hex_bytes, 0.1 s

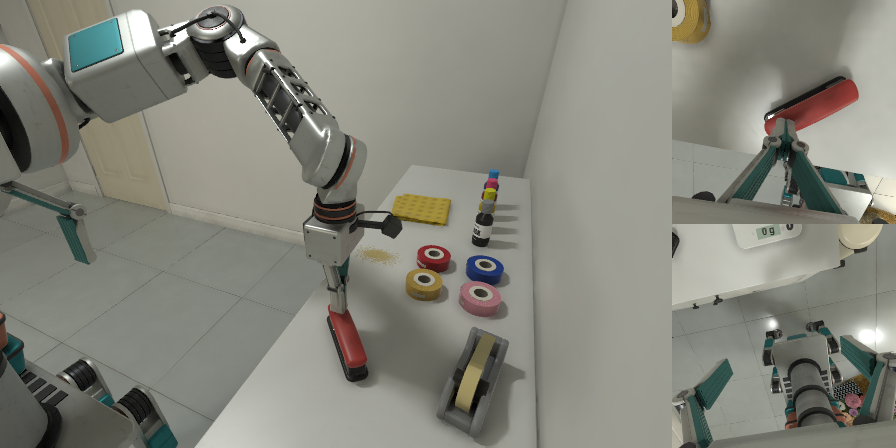R -331 232 263, 0 100 0, -42 0 -91, 144. L -8 430 469, 0 100 0, -42 1 -91, 0. Camera 494, -1 50 87, 100 3 0

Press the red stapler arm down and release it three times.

800800800800800800002805805824800800800FFF
